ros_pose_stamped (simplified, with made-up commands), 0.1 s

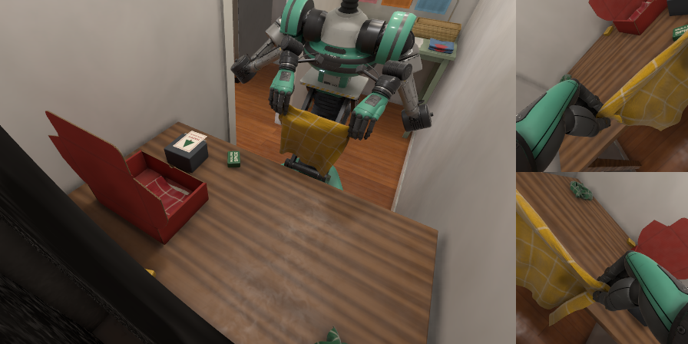R 445 -47 199, 11 3 -99, 96 27 11, 0, tips 14 36 125, 21 50 125, 4 49 126, -12 47 122, -28 49 109. L 444 209 200, 11 -2 -99, -96 26 -11, 0, tips 14 -39 125, 22 -51 126, 3 -48 126, -13 -46 122, -28 -49 110. Base. Camera 1210 272 694, -63 -34 -70, -51 86 4
right_pose: {position: {x: 0.4449, y: -0.0466, z: 0.1994}, orientation: {x: 0.601, y: 0.798, z: 0.042, w: 0.035}}
right_gripper: {position: 0.0000}
right_thumb: {thumb_x: 0.0142, thumb_y: 0.0364, thumb_z: 0.1252}
right_index: {index_x: 0.0210, index_y: 0.0501, index_z: 0.1255}
right_middle: {middle_x: 0.0035, middle_y: 0.0490, middle_z: 0.1258}
right_ring: {ring_x: -0.0123, ring_y: 0.0466, ring_z: 0.1218}
right_little: {little_x: -0.0279, little_y: 0.0489, little_z: 0.1093}
left_pose: {position: {x: 0.4438, y: 0.2085, z: 0.2005}, orientation: {x: -0.605, y: 0.794, z: -0.041, w: 0.036}}
left_gripper: {position: 0.0000}
left_thumb: {thumb_x: 0.0145, thumb_y: -0.0393, thumb_z: 0.1251}
left_index: {index_x: 0.0216, index_y: -0.0506, index_z: 0.1258}
left_middle: {middle_x: 0.0029, middle_y: -0.0482, middle_z: 0.1258}
left_ring: {ring_x: -0.0125, ring_y: -0.0465, ring_z: 0.1218}
left_little: {little_x: -0.0280, little_y: -0.0495, little_z: 0.1096}
base: {forward: 0.0000, left: 0.0000, turn_left: 0.000}

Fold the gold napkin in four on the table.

right_pose: {position: {x: 0.4460, y: -0.0467, z: 0.1990}, orientation: {x: 0.601, y: 0.797, z: 0.041, w: 0.034}}
right_thumb: {thumb_x: 0.0157, thumb_y: 0.0507, thumb_z: 0.1207}
right_index: {index_x: 0.0208, index_y: 0.0421, index_z: 0.1225}
right_middle: {middle_x: 0.0040, middle_y: 0.0454, middle_z: 0.1242}
right_little: {little_x: -0.0275, little_y: 0.0494, little_z: 0.1092}
left_pose: {position: {x: 0.4448, y: 0.2088, z: 0.2000}, orientation: {x: -0.605, y: 0.795, z: -0.041, w: 0.035}}
left_thumb: {thumb_x: 0.0163, thumb_y: -0.0525, thumb_z: 0.1207}
left_index: {index_x: 0.0208, index_y: -0.0435, index_z: 0.1227}
left_middle: {middle_x: 0.0038, middle_y: -0.0437, middle_z: 0.1235}
left_ring: {ring_x: -0.0125, ring_y: -0.0464, ring_z: 0.1218}
base: {forward: 0.0006, left: 0.0000, turn_left: 0.000}
